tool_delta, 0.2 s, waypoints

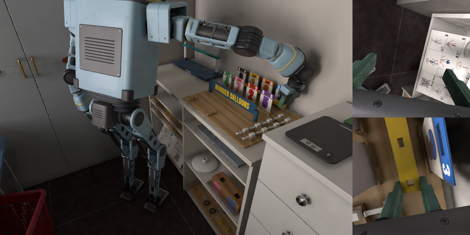R 518 594 1011, -11 97 23, 88 0 47, 28. L -475 994 1393, 46 80 38, 73 -58 36, 110. Base. Camera 1435, -1 55 84, 100 3 0

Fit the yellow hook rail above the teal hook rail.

R503500493500501500472 L500500500 B500500500
